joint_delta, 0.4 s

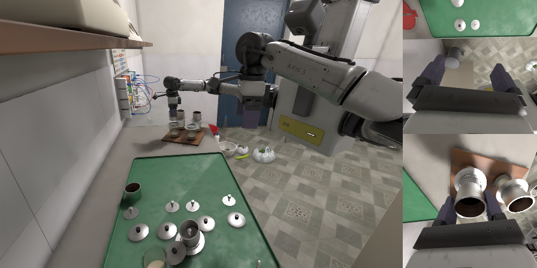R joints 77 79 -68 93 -92 99 -147, 462 -551 967, 0 0 -100, -33 -94 0, 56. L joints 110 25 -80 96 111 -106 45, 475 71 1153, 0 0 -100, -52 -86 0, 94. Torso joints 242. Base. Camera 825 437 1329, -44 -79 -43, -88 48 2

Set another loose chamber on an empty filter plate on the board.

R490502496503498487500491
